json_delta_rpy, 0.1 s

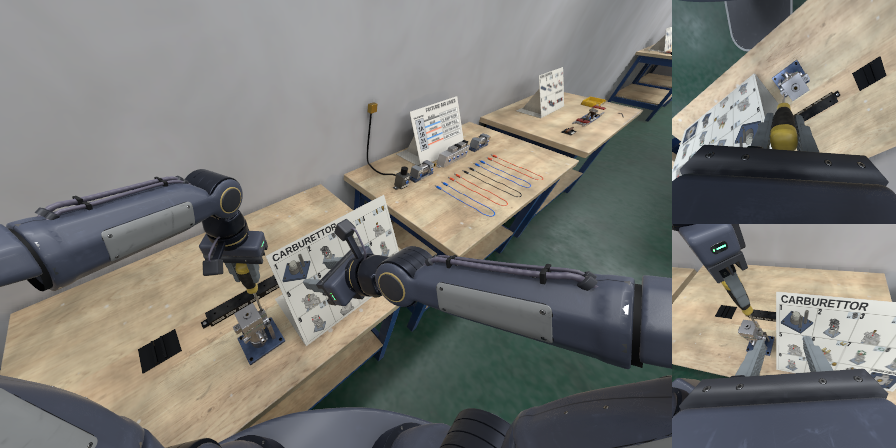R 376 9 324, 51 57 -64, 75 -67 0, 54. L 398 169 300, 0 0 -100, 12 99 0, 29. Base. Camera 54 -5 772, 72 -4 -69, -6 -100 0

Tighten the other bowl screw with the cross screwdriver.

{"right": {"position": {"x": 0.4, "y": 0.2, "z": -0.1}}, "left": {"position": {"x": 0.5, "y": 0.3, "z": 2.5}, "grip": 0.24}}
